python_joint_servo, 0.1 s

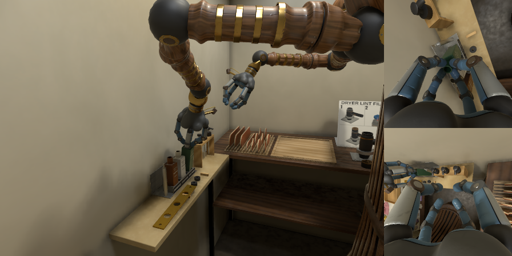R joints 94 79 -92 128 -93 57 -11, 589 -373 300, 46 42 -79, -58 -53 -62, 42, tips 0 -31 178, 31 0 179, 0 31 179, -31 0 179. L joints 23 99 -117 108 -115 46 -67, 686 -53 177, 34 -26 -91, -92 -29 -26, 18, tips 0 19 178, 19 0 177, 0 -19 178, -20 0 178. Torso joints 453. Base. Camera 201 961 552, 40 -88 -27, -91 -41 -4
right.servo_j([1.644, 1.381, -1.604, 2.234, -1.630, 1.003, -0.184])
right.gripper.move(0.042)
right.move_thumb(0.000, -0.031, 0.178)
right.move_index(0.031, 0.000, 0.179)
right.move_middle(0.000, 0.031, 0.179)
right.move_ring(-0.031, 0.000, 0.179)
left.servo_j([0.397, 1.726, -2.044, 1.893, -2.006, 0.804, -1.163])
left.gripper.move(0.018)
left.move_thumb(0.000, 0.019, 0.178)
left.move_index(0.019, 0.000, 0.177)
left.move_middle(0.000, -0.019, 0.178)
left.move_ring(-0.020, 0.000, 0.178)
torso.move(0.453)
base.move(0.000, 0.000, 0.000)

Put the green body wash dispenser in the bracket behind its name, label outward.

right.gripper.move(0.043)
right.move_middle(0.000, 0.032, 0.179)
left.servo_j([0.406, 1.727, -2.046, 1.909, -2.018, 0.806, -1.152])
left.gripper.move(0.003)
left.move_thumb(0.000, 0.008, 0.172)
left.move_index(0.005, -0.001, 0.170)
left.move_middle(0.000, -0.003, 0.170)
left.move_ring(-0.004, 0.001, 0.169)
